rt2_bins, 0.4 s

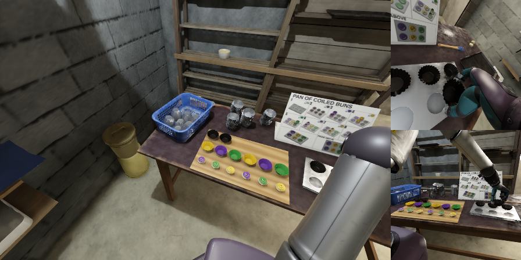R 561 -369 95, 0 0 -100, 52 -85 0, 66, tips 15 5 125, 24 86 125, 6 85 125, -10 41 61, -21 40 55. Camera 19 182 744, 66 26 -70, 36 -93 0

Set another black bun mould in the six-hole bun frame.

0 117 89 116 129 129 119 120 128 128 128 128 128 128 128 128 128 128 128 128 128 128 128
